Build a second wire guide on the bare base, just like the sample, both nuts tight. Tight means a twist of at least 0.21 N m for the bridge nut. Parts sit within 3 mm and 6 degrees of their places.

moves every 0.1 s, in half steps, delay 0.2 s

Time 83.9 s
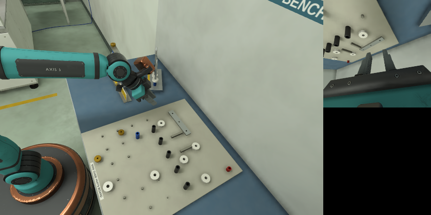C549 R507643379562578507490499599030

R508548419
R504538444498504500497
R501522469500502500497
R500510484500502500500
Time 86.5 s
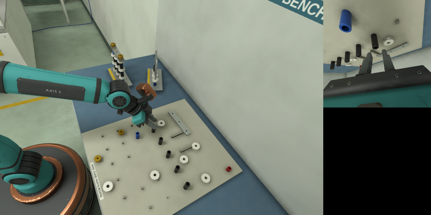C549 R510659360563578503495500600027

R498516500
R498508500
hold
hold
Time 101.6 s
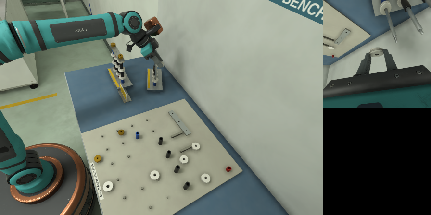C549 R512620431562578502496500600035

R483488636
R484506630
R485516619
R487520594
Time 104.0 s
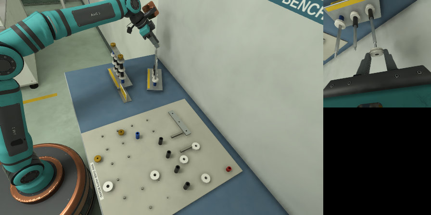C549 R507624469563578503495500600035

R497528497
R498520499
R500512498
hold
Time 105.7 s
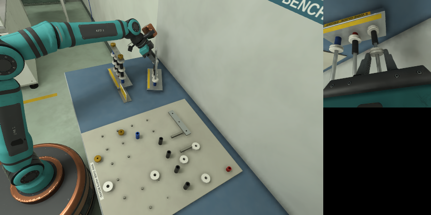C549 R507651468563578503495500600035

hold
R500502498500500500510
R500500498500500500508
hold
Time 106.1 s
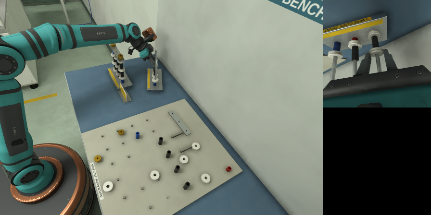C549 R507654468563578503495500600043

R498498499
hold
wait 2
R487492497
R472484497
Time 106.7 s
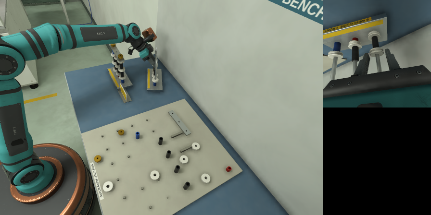C549 R507654468562578503495500600043

R451460494
R439434488
R452400479
R472376470
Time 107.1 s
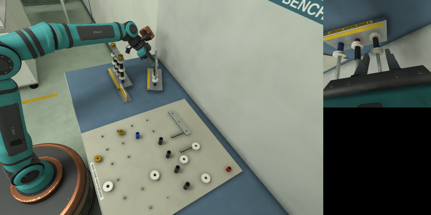C549 R503651468563578503495500600043

R492366452
R507370435
R512390406
R518418382500500498497
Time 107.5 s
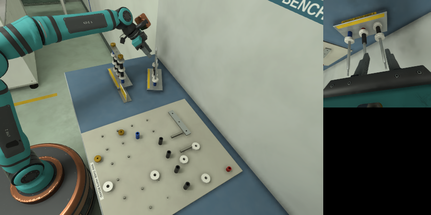C549 R498630462562578503495500600043

R520454365
R522484355
R522512353
R524528352500500500497
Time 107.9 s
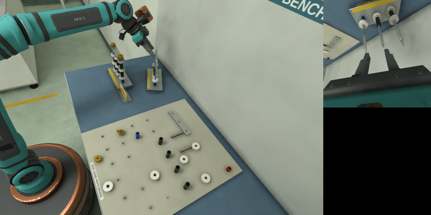C549 R501621445563578503495500600040

R522538353
R522540353
R521542353
R521542353498502500497
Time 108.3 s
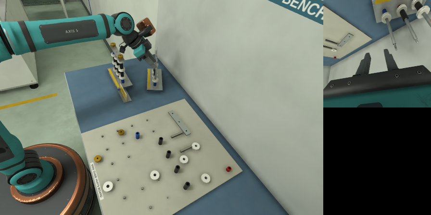C549 R505625422563578504495500600037

R522542355
R521542355
R520542355
R520542355500500500496
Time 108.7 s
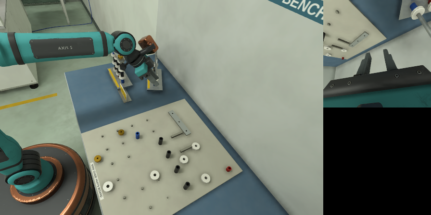C549 R509632399562578503495500600034

R520542355
R520542355
R520544358
R520546360
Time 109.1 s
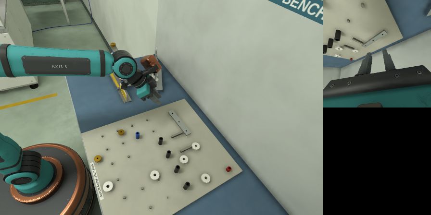C549 R513639376562578504495499600030

R519550370
R516552383
R512546411
R506536439
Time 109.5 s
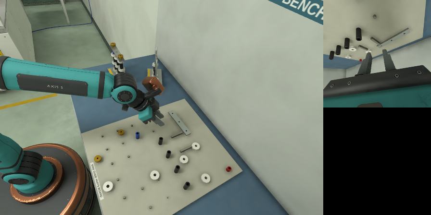C549 R516647354562578504495499600030

R502522467
hold
hold
hold
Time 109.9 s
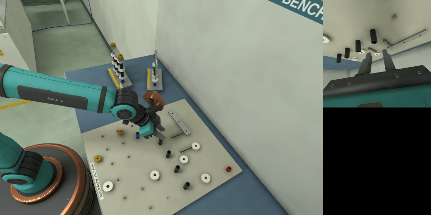C549 R518653344562578503495500600030

hold
hold
hold
R497496503
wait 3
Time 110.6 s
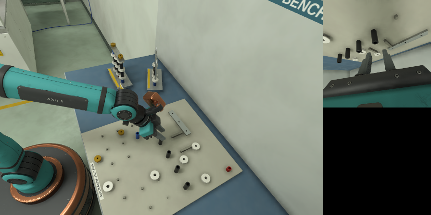C549 R518654344562578503495500600030

hold
R498508500
R498520500
R496540501
R496554501
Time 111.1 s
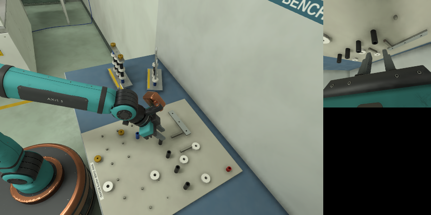C549 R518654344562578503495500600030

R496554499
R498544500
R498530499
R498516500
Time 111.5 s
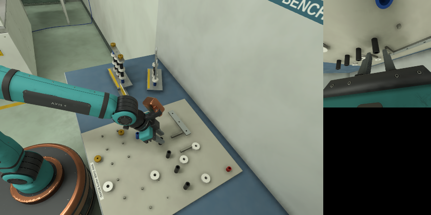C549 R518663344562578503495500600030

hold
hold
hold
R498498500500500500470
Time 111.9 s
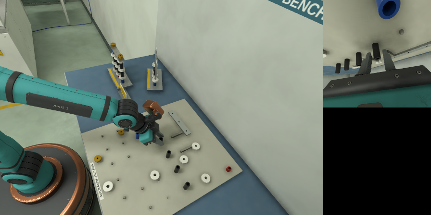C549 R518665344562578503495500600030

hold
hold
hold
hold
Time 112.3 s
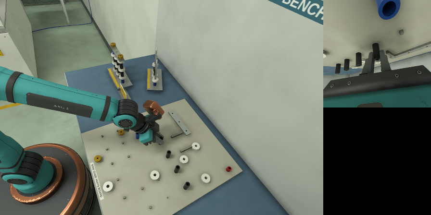C549 R518666344562578503495500600016

hold
R496486499
R496472501
R495446514500502498500
R495426532
R493420564500504498500
R488424592500506500500
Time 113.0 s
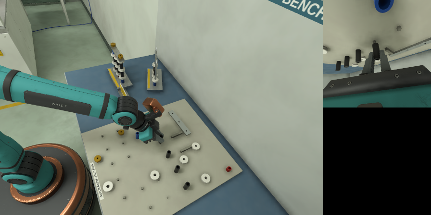C549 R518659346563578503496500600016

R488428613500508500500
R485432622500508500500
R486432625502508499500
R486432626502508499500
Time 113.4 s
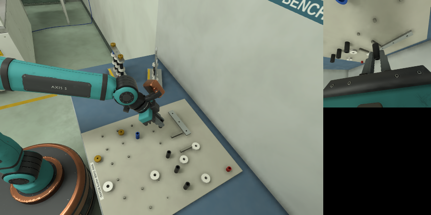C549 R516649359563578500499500600016

R485434624502508499500
R486434624500508500500
R487434625500508500500
R487434625500508500500
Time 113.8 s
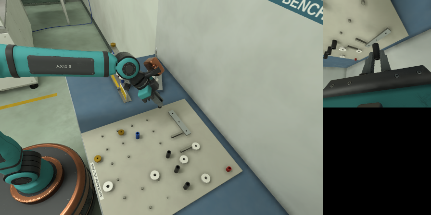C549 R514638382562578497504500600016

R486434624502508499500
R485434623502508499500
R484434624501508497500
R486434624499508498500
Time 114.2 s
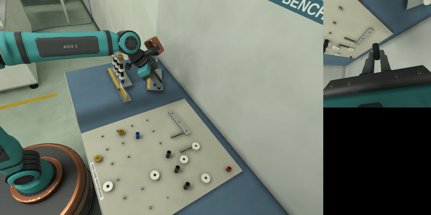C549 R513629399562578494509500600016

R486436627500508500500
R487438626500508500500
R486452620
R487468610500506500500
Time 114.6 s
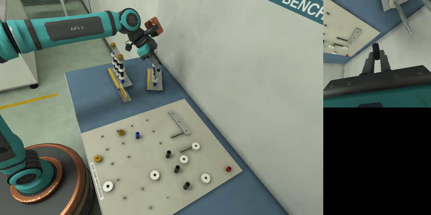C549 R510618422562578491514500599016

R488488583
R494504556
R496508529502500499500
R497504513
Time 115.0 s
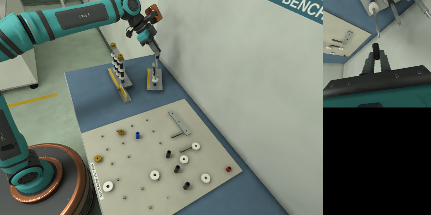C549 R509615436562578489516501599016

hold
hold
hold
hold
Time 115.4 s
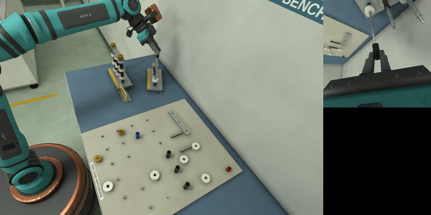C549 R509616439562578490516500599016

hold
hold
R500498496
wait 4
R497504499
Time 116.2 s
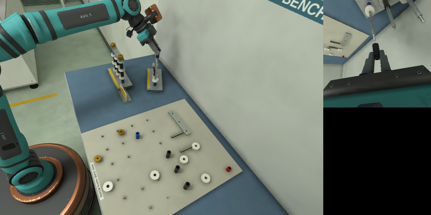C549 R509616438562578490516500599016

R497514499
R497526499
R499536498
R499540498
R499538498
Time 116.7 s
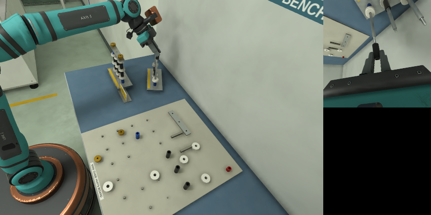C549 R509618438562578490516500599016

R497528499
R497522499
hold
hold
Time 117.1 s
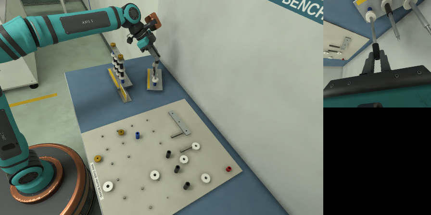C549 R509625438562578490516500599016

hold
hold
R499510498
R499528498
R499556498
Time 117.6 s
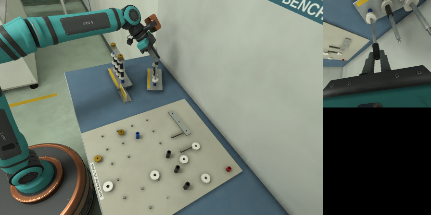C549 R509626438562578490516500599016

R499582498
R497598499
R497604499
R497588499
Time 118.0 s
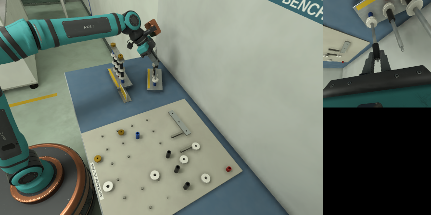C549 R509633438562578490516500599016

R499566498
R496540497
R496520497
R497508499
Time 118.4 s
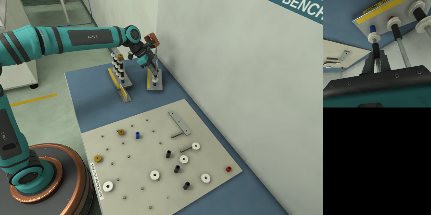C549 R509649438562578490516500599016

R499502498500500500510
R499498498500500500509
hold
hold
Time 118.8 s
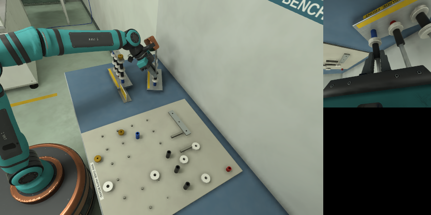C549 R509651438562578490516500599026

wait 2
R497486499
R497470499
R497440499
R499412498
